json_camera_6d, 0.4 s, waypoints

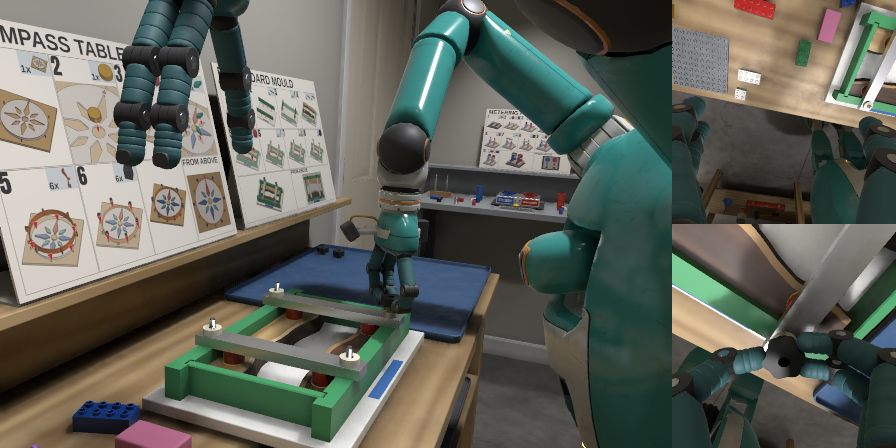R 82 124 809, -5 98 20, -27 -20 94, 22, tips 0 -22 129, 12 18 130, -12 17 131. L -94 -61 388, -5 98 19, 20 -18 96, 126, tips 0 75 145, 12 -74 147, -12 -74 147. Base. Camera 1218, 5 -98 -19
{"right": {"position": [0.082, 0.124, 0.809], "rotation": [-0.960, 0.002, -0.279, -0.273, -0.203, 0.940], "gripper": 0.022, "thumb": [0.000, -0.022, 0.129], "index": [0.012, 0.018, 0.130], "middle": [-0.012, 0.017, 0.131]}, "left": {"position": [-0.094, -0.061, 0.388], "rotation": [-0.978, -0.089, 0.189, 0.202, -0.177, 0.963], "gripper": 0.126, "thumb": [0.000, 0.075, 0.145], "index": [0.012, -0.074, 0.147], "middle": [-0.012, -0.074, 0.147]}, "base": [0.000, 0.000, 0.000]}

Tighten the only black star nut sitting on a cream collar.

{"right": {"position": [0.081, 0.123, 0.808], "rotation": [-0.966, -0.001, -0.259, -0.253, -0.202, 0.946], "gripper": 0.021, "thumb": [0.000, -0.023, 0.129], "index": [0.012, 0.019, 0.131], "middle": [-0.012, 0.018, 0.131]}, "left": {"position": [-0.094, -0.060, 0.389], "rotation": [-0.978, -0.088, 0.189, 0.202, -0.177, 0.963], "gripper": 0.126, "thumb": [0.000, 0.075, 0.145], "index": [0.012, -0.074, 0.147], "middle": [-0.012, -0.074, 0.147]}, "base": [0.000, 0.000, 0.000]}
